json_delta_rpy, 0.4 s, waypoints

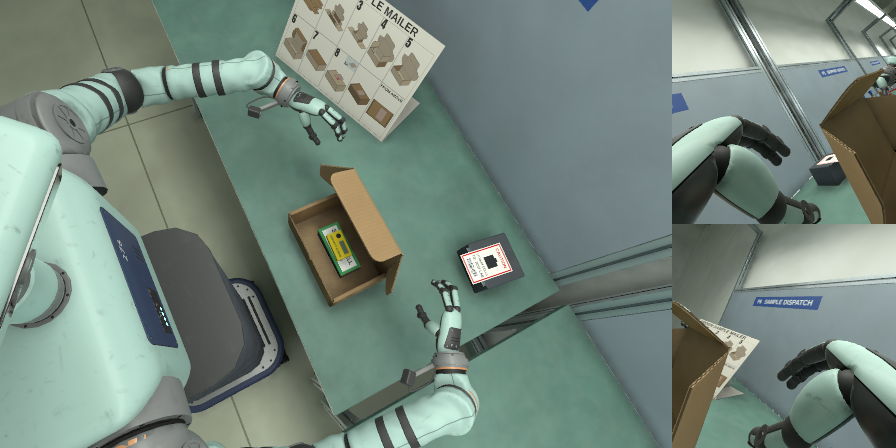R 506 -203 208, 14 76 -64, 64 42 64, 51, tips 13 7 105, 17 71 105, 3 72 105. L 485 203 209, 21 -70 -68, -56 48 -67, 52, tips 13 -7 105, 17 -71 105, 3 -71 105. Base. Camera 200 -178 971, 26 24 -94, 88 -46 12

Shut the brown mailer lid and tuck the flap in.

{"right": {"position": {"x": 0.5, "y": -0.1, "z": -0.2}, "thumb": {"thumb_x": 0.0, "thumb_y": -0.1, "thumb_z": 0.0}, "index": {"index_x": 0.0, "index_y": 0.2, "index_z": 0.0}, "middle": {"middle_x": 0.0, "middle_y": -0.2, "middle_z": 0.0}}, "left": {"position": {"x": 23.8, "y": -0.6, "z": -3.9}, "rotation": {"roll": -5.6, "pitch": 7.2, "yaw": -0.7}, "grip": 0.65, "thumb": {"thumb_x": 0.1, "thumb_y": 0.3, "thumb_z": 0.0}, "index": {"index_x": 0.0, "index_y": -0.2, "index_z": 0.0}, "middle": {"middle_x": 0.0, "middle_y": -0.2, "middle_z": 0.0}}, "base": {"forward": 0.0, "left": -0.1, "turn_left": 0.0}}
